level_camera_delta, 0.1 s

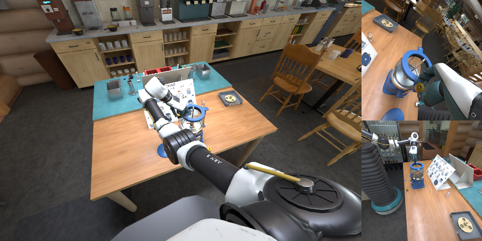R -10 554 545, 0 100 0, 100 0 6, 16, tips 8 31 123, 25 61 125, 6 62 125, -10 43 56, -22 42 51. Base. Head -25 48. Camera 839, 0 74 67, 100 0 0

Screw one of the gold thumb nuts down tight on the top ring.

R500500502500491501501t500498500i500502500m500502500r500500500l500500500 B500500500 E501500
